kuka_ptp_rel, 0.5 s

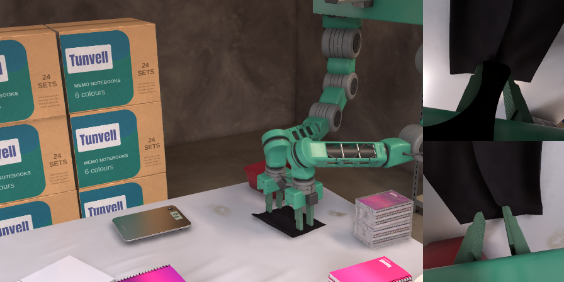R joints -31 -2 46 54 127 131 64, 428 -7 14, -5 -15 -99, 99 13 -7, 31. L joints -12 -28 65 60 138 125 66, 408 143 13, -6 -2 -100, -99 -13 6, 31. Torso joints 293. Base. Camera 1252 1371 790, -38 -87 -32, -91 42 -4

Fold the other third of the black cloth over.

R: PTP_REL {A1 -0.17, A2 -17.50, A3 7.70, A4 17.49, A5 1.75, A6 3.56, A7 -1.44}
R: GRIP(34.6)
L: PTP_REL {A1 -3.27, A2 -16.05, A3 5.04, A4 15.92, A5 -2.97, A6 2.47, A7 1.56}
L: GRIP(34.2)
SET_base({forward 0.0, left -0.3, turn_left 0.01})
